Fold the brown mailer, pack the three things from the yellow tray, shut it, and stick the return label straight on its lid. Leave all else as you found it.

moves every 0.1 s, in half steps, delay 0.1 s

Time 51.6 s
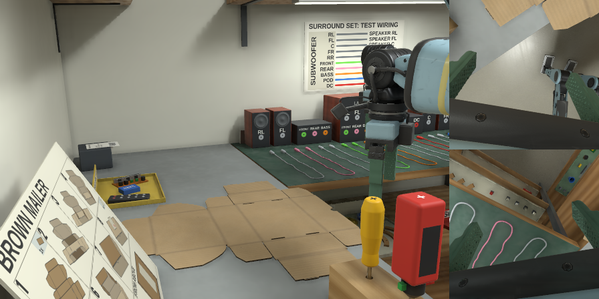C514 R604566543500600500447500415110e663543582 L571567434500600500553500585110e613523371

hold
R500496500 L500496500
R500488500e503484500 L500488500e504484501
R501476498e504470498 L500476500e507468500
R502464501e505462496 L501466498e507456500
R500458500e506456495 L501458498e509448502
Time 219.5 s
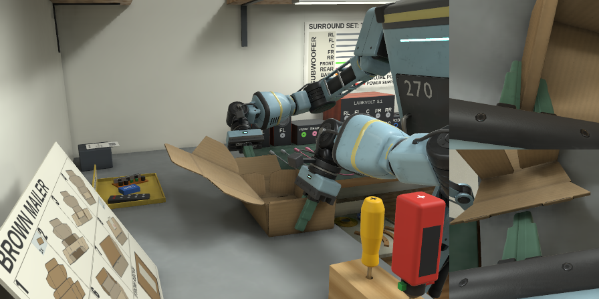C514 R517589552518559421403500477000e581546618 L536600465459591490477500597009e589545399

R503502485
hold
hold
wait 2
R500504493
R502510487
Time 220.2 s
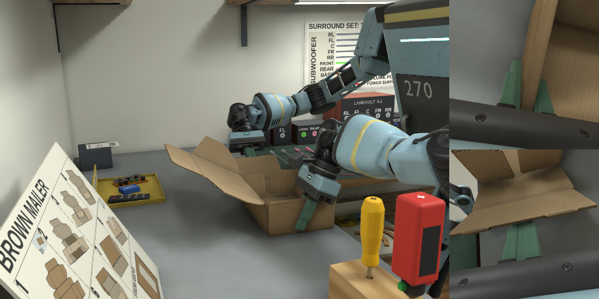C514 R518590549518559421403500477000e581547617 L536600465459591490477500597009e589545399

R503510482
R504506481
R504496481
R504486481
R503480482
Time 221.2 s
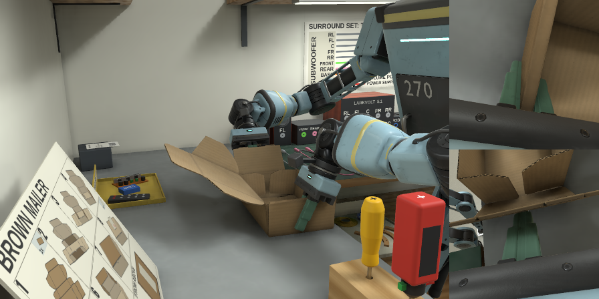C514 R520585540518560422403500477000e580547617 L536600465459591490477500597009e589545399

R503480482504500501500
R503480482506500502500
R504482481506500502500
R505484479506500502500
R505486479506498502500
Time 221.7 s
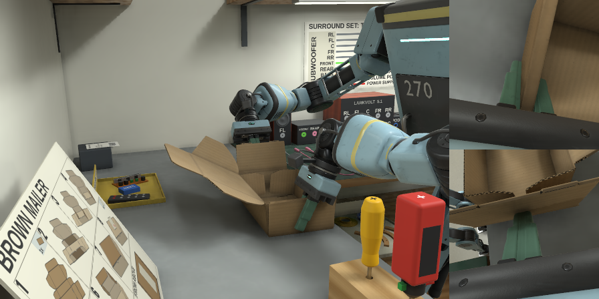C514 R521580535517564425403500477000e578545617 L536600465459591491477500597009e589545399

R505486479508496503500
R503486480508488509500
R503486480508482513500
R505488479508480513500
R505490479509478514500
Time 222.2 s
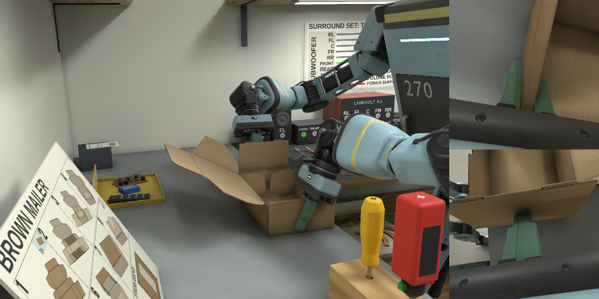C514 R522576530518571432405495469000e573545614 L536600465459591491477500597009e589545399

R505490479509476514500
R504492481509476514500
R504494481510474517500
R504496481510474517500
R503496482509480514500
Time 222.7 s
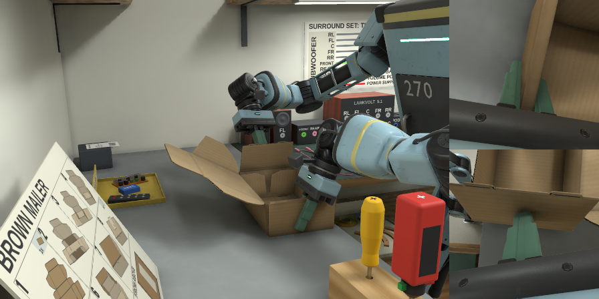C514 R524573524522579443416486448000e567545608 L536600465459591491477500597009e589545399

R502498487507486510500
R500498493
hold
R500500500
hold
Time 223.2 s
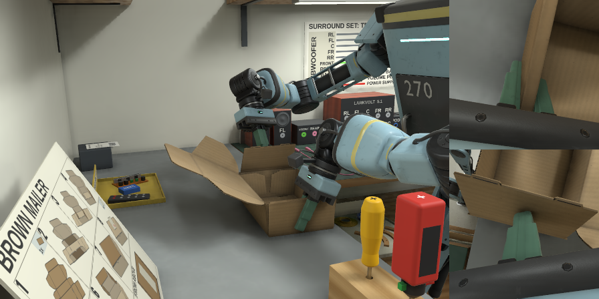C514 R524573521521584450424482438000e563544605 L536600465459591491477500597009e589545399

R501500498500498500500
R502500494502494504500
R503500490504488508514
R506500485507482510508
R509502482511476516509
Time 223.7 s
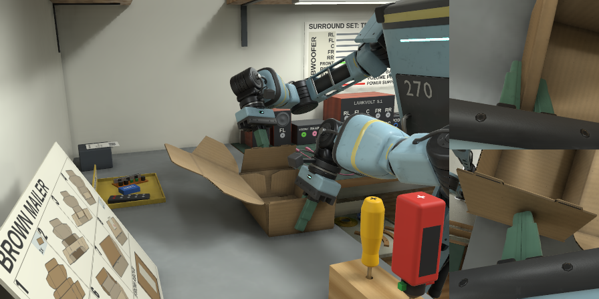C514 R525573520521586453429481433005e562544603 L536600465459591491477500597009e589545399

R507502480511474518500
R505502484510474517506
R505502486511474516500
R504502491511474516507
R505506494510474517500
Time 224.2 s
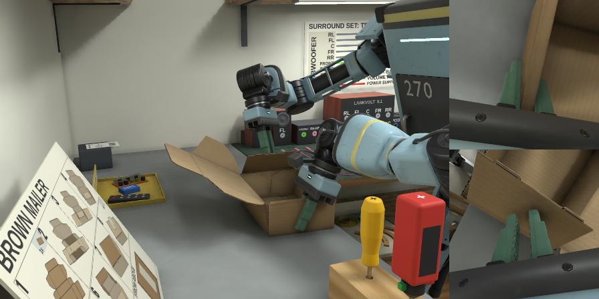C514 R527573515517593467451479416020e557543597 L536600465459591491477500597009e589545399

R505508496511474518506
R505506496511474518500
R502506497511474516507
R501508498511474516500
R498508499510474517508
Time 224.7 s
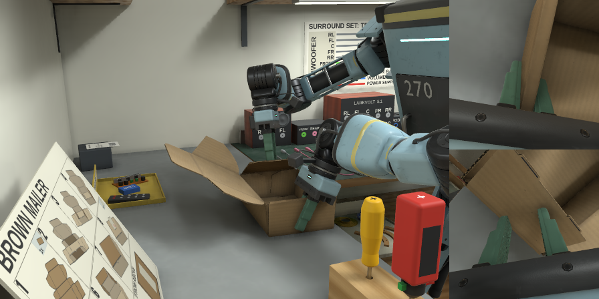C514 R528575514507598480477482404034e554542594 L536600465459591491477500597009e589545399

R499508502510474517500
R499506502513474517508
R499508502513476517500
R497510500511474516508
R496512502511474516500
